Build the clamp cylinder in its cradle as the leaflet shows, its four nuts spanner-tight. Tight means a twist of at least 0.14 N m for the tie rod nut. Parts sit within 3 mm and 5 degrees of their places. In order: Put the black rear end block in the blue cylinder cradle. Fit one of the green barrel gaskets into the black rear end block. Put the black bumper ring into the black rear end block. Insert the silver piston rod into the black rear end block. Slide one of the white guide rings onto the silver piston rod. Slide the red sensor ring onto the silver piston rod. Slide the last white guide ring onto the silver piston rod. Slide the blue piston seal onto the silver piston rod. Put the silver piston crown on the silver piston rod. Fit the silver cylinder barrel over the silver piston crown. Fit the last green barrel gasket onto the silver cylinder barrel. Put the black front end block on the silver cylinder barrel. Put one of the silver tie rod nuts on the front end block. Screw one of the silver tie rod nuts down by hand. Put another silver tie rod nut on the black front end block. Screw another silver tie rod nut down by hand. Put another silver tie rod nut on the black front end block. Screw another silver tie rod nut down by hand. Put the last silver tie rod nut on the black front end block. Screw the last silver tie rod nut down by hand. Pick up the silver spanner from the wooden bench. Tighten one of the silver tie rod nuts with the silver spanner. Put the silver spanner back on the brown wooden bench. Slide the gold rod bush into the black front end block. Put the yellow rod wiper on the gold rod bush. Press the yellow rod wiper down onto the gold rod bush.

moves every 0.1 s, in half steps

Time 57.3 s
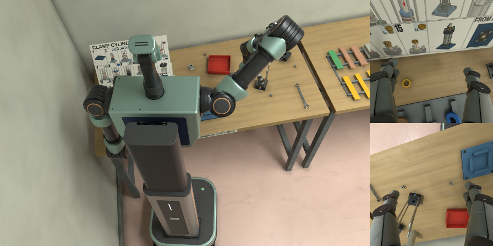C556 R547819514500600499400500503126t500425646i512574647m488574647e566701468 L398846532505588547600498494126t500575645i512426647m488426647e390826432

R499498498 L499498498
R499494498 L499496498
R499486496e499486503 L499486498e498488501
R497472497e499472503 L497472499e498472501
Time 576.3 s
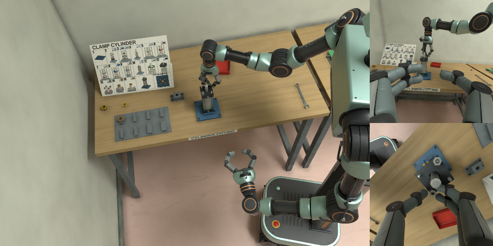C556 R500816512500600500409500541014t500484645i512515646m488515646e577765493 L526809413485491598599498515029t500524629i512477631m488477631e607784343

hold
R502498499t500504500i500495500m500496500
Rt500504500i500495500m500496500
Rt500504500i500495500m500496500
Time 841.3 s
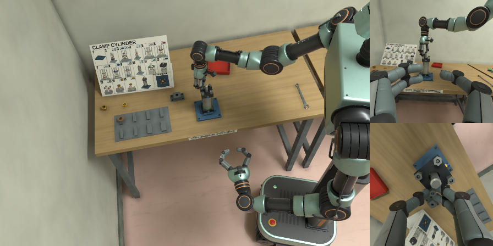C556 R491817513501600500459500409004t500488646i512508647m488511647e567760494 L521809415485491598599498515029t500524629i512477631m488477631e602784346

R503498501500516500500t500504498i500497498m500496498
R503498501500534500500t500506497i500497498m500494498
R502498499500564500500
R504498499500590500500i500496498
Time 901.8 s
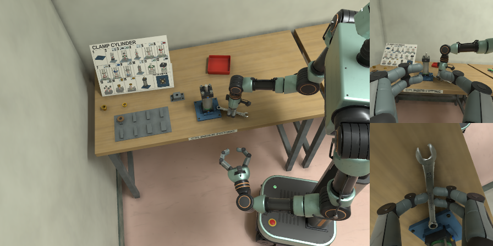C556 R531861500497600501467500406008t500486629i512511630m488511630e607784482 L521809415485491598599498515029t500524629i512477631m488477631e602784346

R500504500501500502500
R500500500
R502500499
hold
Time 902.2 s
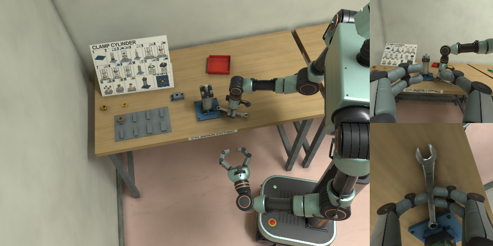C556 R530862500496600502467500406008t500486629i512511630m488511630e607784482 L521809415485491598599498515029t500524629i512477631m488477631e602784346

hold
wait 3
R503498501501500502500
hold
R502500499501500502500
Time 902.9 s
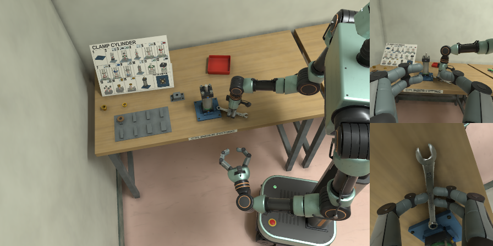C556 R530862500495600502467500406008t500486629i512511630m488511630e607784482 L521809415485491598599498515029t500524629i512477631m488477631e602784346

R502500499501500502500
R504500499501500504500
hold
hold
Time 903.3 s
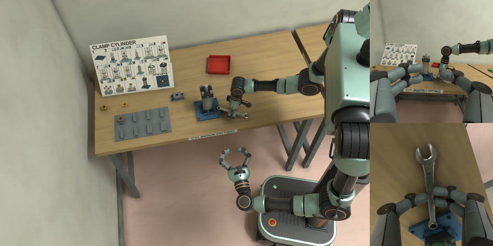C556 R530863500493600503467500406008t500486629i512511630m488511630e609784481 L521809415485491598599498515029t500524629i512477631m488477631e602784346

hold
R502500499
Rt500501500i500499500m500499500
Rt500501500i500499500m500499500
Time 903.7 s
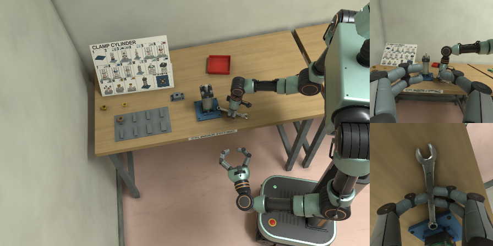C556 R530863499493600503467500406008t500486629i512511630m488511630e609784481 L521809415485491598599498515029t500524629i512477631m488477631e602784346

Rt500498500i500502500m500502500
Rt500497500i500503500m500503500
hold
Rt500499500i500503500
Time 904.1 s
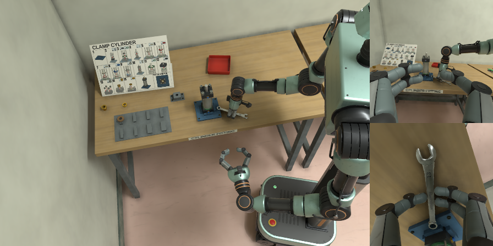C556 R530863499493600503467500406013t500483629i512513630m488513630e609784481 L521809415485491598599498515029t500524629i512477631m488477631e602784346

Rt500494500i500508500m500508500
hold
hold
hold
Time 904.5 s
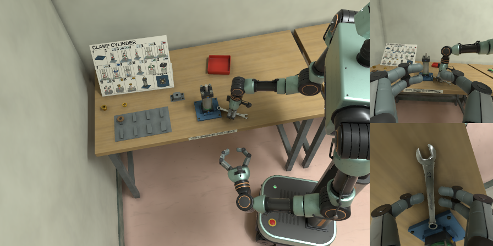C556 R530863499493600503467500406026t500478629i512521631m488521630e609784481 L521809415485491598599498515029t500524629i512477631m488477631e602784346

hold
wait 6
R504498501
R506498500499500498500
R508500499497500497500
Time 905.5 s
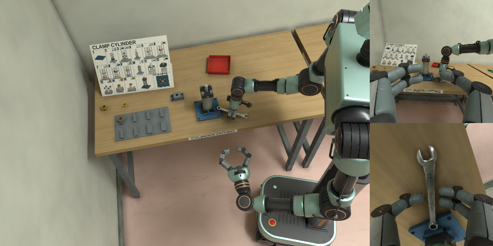C556 R531863499494600503467500406027t500478629i512521631m488521630e609784481 L521809415485491598599498515029t500524629i512477631m488477631e602784346

R510502499497500497500
R512502498496500495500
R512502498496498495500
R510500499496498495500
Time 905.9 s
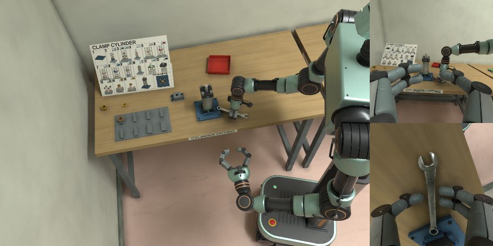C556 R533864499497600499467499405027t500478629i512521631m488521630e609784482 L521809415485491598599498515029t500524629i512477631m488477631e602784346

R510500499497500497500
R508500497
R506500498499500498500
hold
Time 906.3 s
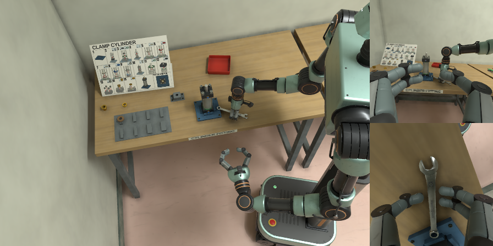C556 R534864499499600498467498406027t500478629i512521631m488521630e609784483 L521809415485491598599498515029t500524629i512477631m488477631e602784346

R500500500
hold
hold
R502500499
hold
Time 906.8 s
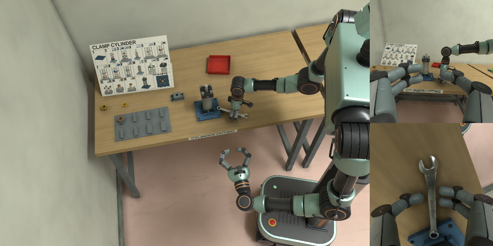C556 R534864499499600498467498406027t500478629i512521631m488521630e608784483 L521809415485491598599498515029t500524629i512477631m488477631e602784346

R502500499
R500502500
hold
R500502500
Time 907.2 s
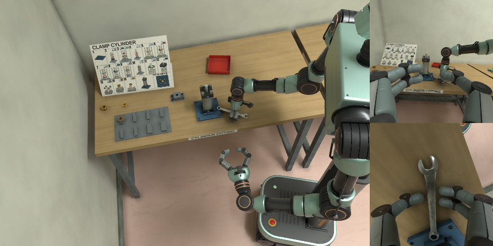C556 R534865499500600498467498406027t500478629i512521631m488521630e608784483 L521809415485491598599498515029t500524629i512477631m488477631e602784346

hold
hold
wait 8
R502500499t500506500i500495500m500495500
hold
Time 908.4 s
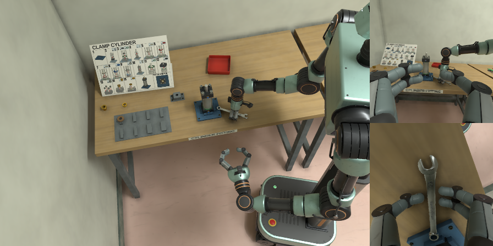C556 R534865499499600498467498406022t500480629i512519631m488519630e608784483 L521809415485491598599498515029t500524629i512477631m488477631e602784346

Ri500495500
Rt500503500i500495500m500495500
Ri500495500m500495500
Rt500502500i500495500
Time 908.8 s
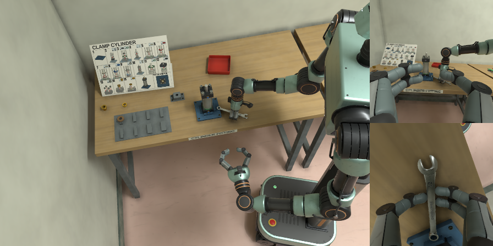C556 R534865498499600498467498406013t500484629i512514631m488514630e608784483 L521809415485491598599498515029t500524629i512477631m488477631e602784346

R502500499t500503500i500498500m500495500
Rt500499500m500499500
Rt500501499i500498499m500498499
Rt500504498i500496498m500497498
Rt500506497i500495497m500496497
Ri500496498
Rt500506498i500495498m500495498
R502500499
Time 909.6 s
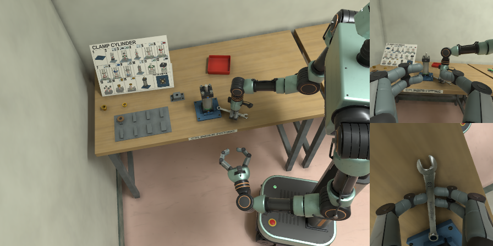C556 R534865498499600498467498406010t500485629i512512630m488512630e608784483 L521809415485491598599498515029t500524629i512477631m488477631e602784346

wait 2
R502498499
R502494499
R502490499
R500486500
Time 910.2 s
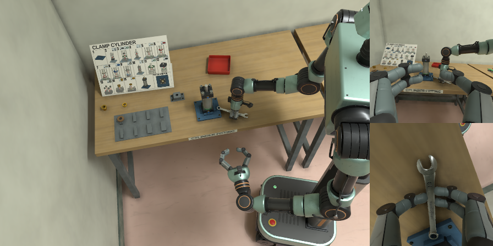C556 R534865498499600498467498406010t500485629i512512630m488512630e608784482 L521809415485491598599498515029t500524629i512477631m488477631e602784346

R502484499499500498500
R502482499499502496500
R501482502500502494500
R501484502499500492500
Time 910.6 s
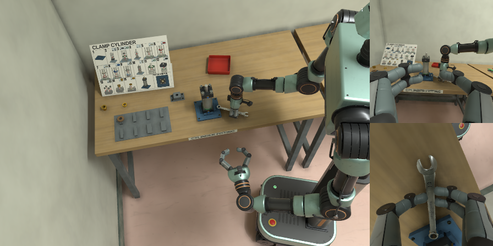C556 R534861498503600498466499406010t500485629i512512630m488512630e607784483 L521809415485491598599498515029t500524629i512477631m488477631e602784346

R500486500499500492500
R502488499499500492500
R502490499500500494500
R500492500
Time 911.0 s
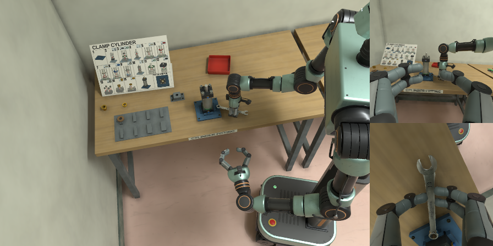C556 R534859498508600497466500406010t500485629i512512630m488512630e604783483 L521809415485491598599498515029t500524629i512477631m488477631e602784346

hold
hold
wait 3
R503490501500502500500
R504480505500506500500
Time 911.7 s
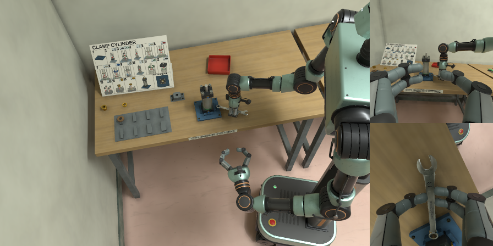C556 R534858498508600497466500406010t500485629i512512630m488512630e604783483 L521809415485491598599498515029t500524629i512477631m488477631e602784346

R505472509503510501500
R506466511503512501500
R507456514503516501500
R506448517501522502500
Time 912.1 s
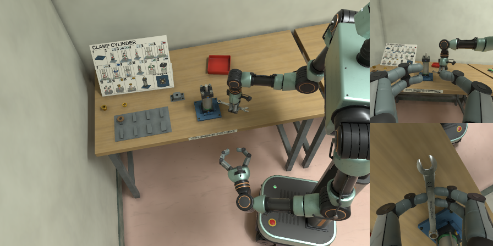C556 R534851501507600498458501409010t500485629i512512630m488512630e607784484 L521809415485491598599498515029t500524629i512477631m488477631e602784346

R503448520501524502500
R498452524501526502500
R494460525500528500500
R490464527500528500500
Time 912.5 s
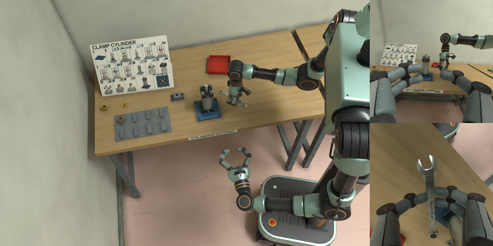C556 R534843504505600498444501417010t500485629i512512630m488512630e607783489 L521809415485491598599498515029t500524629i512477631m488477631e602784346

R488464525500528500500
R489464523500526500500
R489464523500526500500
R490466525500528500500
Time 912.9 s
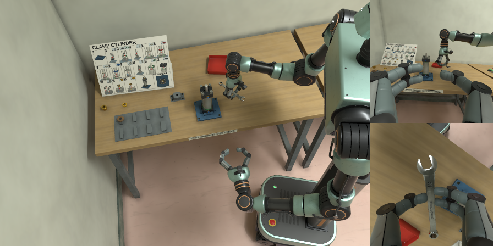C556 R531835510505600496427501432010t500485629i512512630m488512630e605782494 L521809415485491598599498515029t500524629i512477631m488477631e602784346

R488466527500528500500
R491468529500526500500
R488466527500526500500
R490466525500528500500
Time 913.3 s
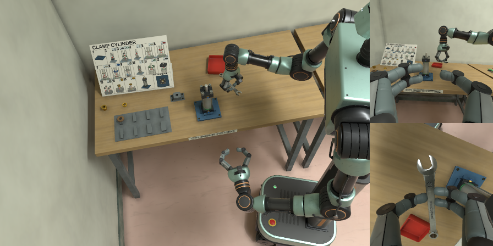C556 R528828516504600495415501448010t500485629i512512630m488512630e602780500 L521809415485491598599498515029t500524629i512477631m488477631e602784346

R490464525500528500500
R491462522500528500500
R491464524500526500500
R488466525500526500500
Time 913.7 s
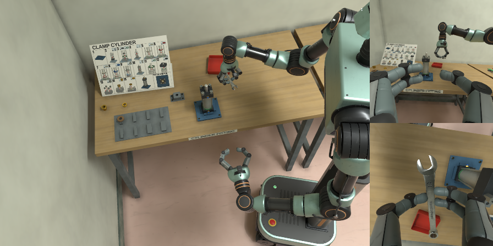C556 R526821520503600495406501466010t500485629i512512630m488512630e599777505 L521809415485491598599498515029t500524629i512477631m488477631e602784346

R486468526500528500500
R483470523500528500500
R472474518500526500500
R462476513500526500500
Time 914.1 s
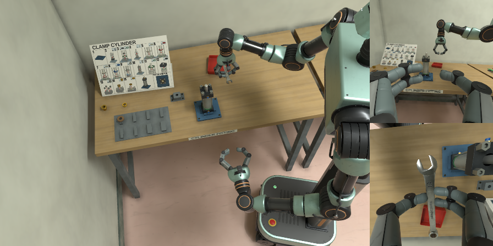C556 R521815526502600494401502486010t500485629i512512630m488512630e594774509 L521809416485491598599498515029t500524629i512477631m488477631e602784346

R453482506502526499500
R448488501503524501500
R443492501501522502500
R450498503500518500500
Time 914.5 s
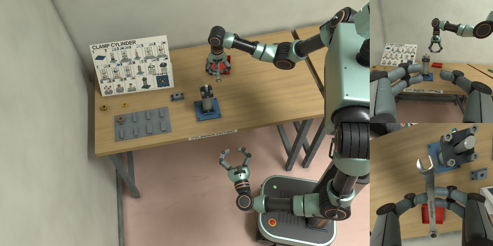C556 R511813526502600494400502501010t500485629i512512630m488512630e584769507 L521809416485491598599498515029t500524629i512477631m488477631e602784346

R458506502501510502500
R470516500501504502500
R482518498
R490514497
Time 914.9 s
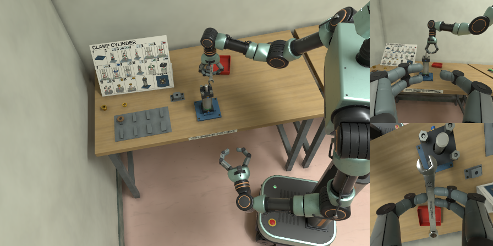C556 R502816527501600494400502508010t500485629i512512630m488512630e577765506 L521809416485491598599498515029t500524629i512477631m488477631e602784346

R495506498
hold
hold
hold
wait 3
